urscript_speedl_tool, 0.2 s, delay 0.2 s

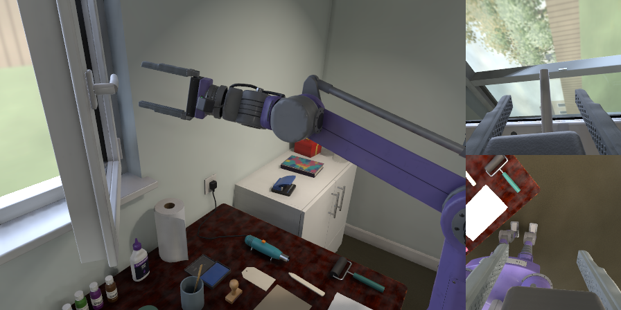R 678 307 772, 0 100 0, 99 0 12, 80. L -183 139 665, -97 -17 18, -17 98 -3, 73. Camera 1647, 1 41 91, 100 -1 0

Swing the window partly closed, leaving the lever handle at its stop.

speedl(in_tool([0.000, 0.000, 0.000, 0.00, 0.00, 0.00]), a=5) # right
rq_move(0) # right
speedl(in_tool([-0.004, 0.004, -0.016, 0.00, 0.00, 0.00]), a=5) # left
rq_move(1) # left
